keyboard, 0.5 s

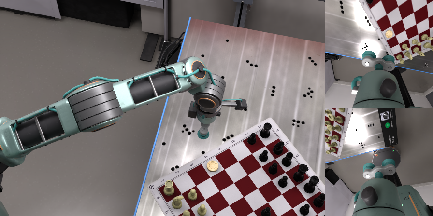R -112 1231 257, 0 100 0, -24 0 -97, 40. L 106 1330 682, 0 100 0, -24 0 -97, 40. Camera 1502, -1 87 49, 100 1 0

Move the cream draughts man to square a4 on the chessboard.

esc
